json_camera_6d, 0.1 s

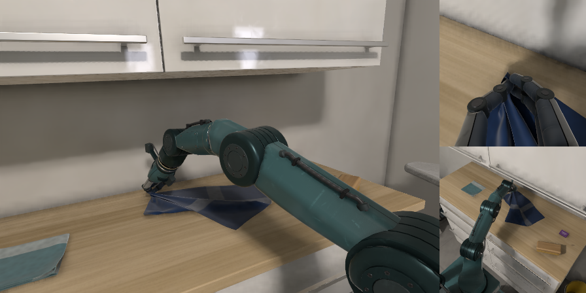R -201 123 731, -48 59 65, 64 -27 72, 0, tips 0 -6 123, 10 3 124, -10 3 124. Camera 317, -5 -97 -24
{"arm": {"position": [-0.201, 0.123, 0.731], "rotation": [-0.599, -0.762, 0.248, 0.641, -0.270, 0.719], "gripper": 0.000, "thumb": [0.000, -0.006, 0.123], "index": [0.010, 0.003, 0.124], "middle": [-0.010, 0.003, 0.124]}}

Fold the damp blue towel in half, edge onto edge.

{"arm": {"position": [-0.202, 0.128, 0.739], "rotation": [-0.593, -0.765, 0.249, 0.645, -0.267, 0.716], "gripper": 0.000, "thumb": [0.000, 0.011, 0.114], "index": [0.010, -0.011, 0.117], "middle": [-0.010, -0.010, 0.117]}}
